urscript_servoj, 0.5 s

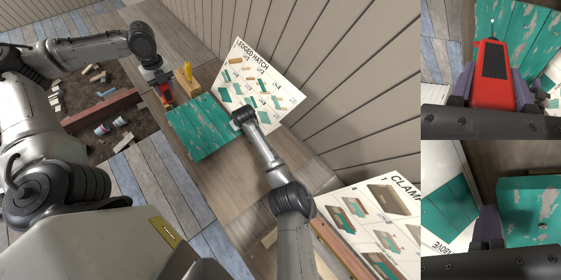R joints 57 -8 -74 63 40 -77 -9, 558 156 71, 28 13 -95, -93 26 -24, 0. L joints 93 86 -92 119 98 -88 107, 382 434 273, -3 -13 -99, 96 -26 0, 42. Torso joints 344. Base. Head 41 68. Camera 203 38 708, 28 25 -93, 66 -75 0
servoj([0.9934, -0.1386, -1.2940, 1.0941, 0.6961, -1.3496, -0.1591]) # right
rq_move(255) # right
servoj([1.6153, 1.5027, -1.6091, 2.0733, 1.7037, -1.5323, 1.8709]) # left
rq_move(142) # left
set_torso([0.344])
set_base([0.000, 0.000, 0.0000])
set_head([0.7186, 1.1834])

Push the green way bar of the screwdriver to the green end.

servoj([0.9846, -0.1330, -1.2996, 1.1247, 0.6869, -1.3617, -0.1395]) # right
servoj([1.6165, 1.5040, -1.6079, 2.0737, 1.7048, -1.5348, 1.8705]) # left
rq_move(172) # left
set_base([0.000, 0.000, -0.0003])
